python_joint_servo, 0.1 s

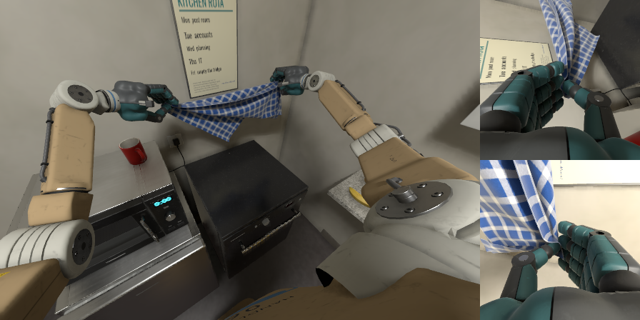R joints 32 63 62 70 -30 -14, 752 -700 538, 96 -15 -22, 22 -3 97, 0, tips 0 -13 181, 43 7 184, 14 7 184, -14 7 184, -43 7 184. L joints 61 1 67 49 -65 -26, 764 -126 541, 50 -79 -36, -29 24 -93, 0, tips 0 18 181, 43 -3 182, 14 -3 182, -14 -3 183, -43 -2 182. Torso joints 739. Head -32 41. Camera 94 -51 794, 63 -39 -67, -52 -85 0
right.servo_j([0.557, 1.107, 1.085, 1.218, -0.521, -0.247])
right.gripper.move(0.000)
right.move_thumb(0.000, -0.013, 0.181)
right.move_index(0.043, 0.007, 0.184)
right.move_middle(0.014, 0.007, 0.184)
right.move_ring(-0.014, 0.007, 0.184)
right.move_little(-0.043, 0.007, 0.184)
left.servo_j([1.065, 0.014, 1.175, 0.850, -1.142, -0.455])
left.gripper.move(0.000)
left.move_thumb(0.000, 0.018, 0.181)
left.move_index(0.043, -0.003, 0.182)
left.move_middle(0.014, -0.003, 0.182)
left.move_ring(-0.014, -0.003, 0.183)
left.move_little(-0.043, -0.002, 0.182)
torso.move(0.739)
head.move(-0.551, 0.722)

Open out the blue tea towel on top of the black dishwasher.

right.move_thumb(0.000, 0.010, 0.169)
right.move_index(0.043, -0.003, 0.179)
right.move_middle(0.014, -0.003, 0.179)
right.move_ring(-0.014, -0.003, 0.179)
right.move_little(-0.043, -0.003, 0.179)
left.servo_j([1.065, 0.014, 1.176, 0.849, -1.142, -0.454])
left.move_thumb(0.000, -0.007, 0.169)
left.move_index(0.043, 0.004, 0.179)
left.move_middle(0.014, 0.004, 0.179)
left.move_ring(-0.014, 0.004, 0.179)
left.move_little(-0.043, 0.004, 0.179)
head.move(-0.549, 0.722)
